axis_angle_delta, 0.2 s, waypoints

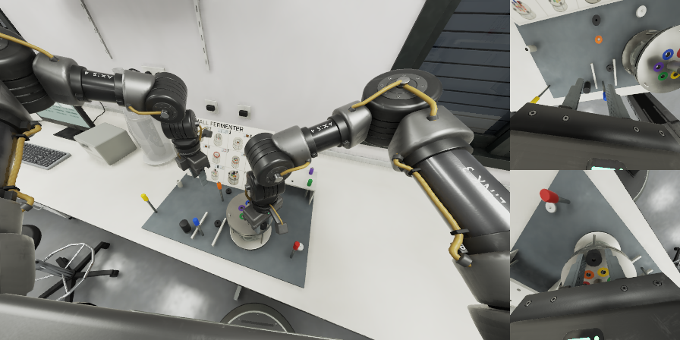R 384 12 172, 0 0 -100, -72 69 0, 36. L 498 241 241, 0 0 -100, -59 -81 0, 42. Base. Camera 130 10 682, 69 7 -72, 10 -99 0

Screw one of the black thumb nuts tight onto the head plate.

right position: 0.0 -0.1 0.0; rotation: 0.00 0.00 1.00 11.5
left position: 0.0 -0.1 0.0; rotation: 0.99 0.12 -0.02 0.2
base: 0.0 0.0 0.0
